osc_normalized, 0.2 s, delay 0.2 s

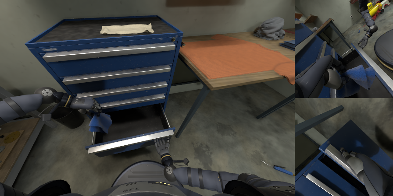R 390 -95 445, 93 21 30, 31 0 -95, 0, tips 64 96 80, 24 81 104, 4 85 111, -13 78 104, -33 100 104. L 426 293 637, 3 -15 -99, -22 96 -15, 8, tips 16 -36 124, 22 -59 126, 4 -59 125, -13 -52 122, -28 -53 109. Base. Head 0 49. Camera 129 0 1119, 66 0 -75, 0 -100 0

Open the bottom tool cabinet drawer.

[-0.031, -0.004, 0.000, 0.000, 0.000, 0.000, 1.00, 0.000, 0.000, 0.000, 0.000, 0.000, 0.000, 0.000, 0.000, 0.000, 0.000, 0.000, 0.000, 0.007, -0.018, 0.014, 0.000, 0.000, 0.000, 0.000, 0.000, 0.000, 1.00, 0.000, 0.000, 0.000, 0.000, 0.000, 0.000, 0.000, 0.000, 0.000, 0.000, 0.000, 0.000, 0.000, 0.000, 0.000, 0.000, 0.000, 0.000, 0.000, 0.000]
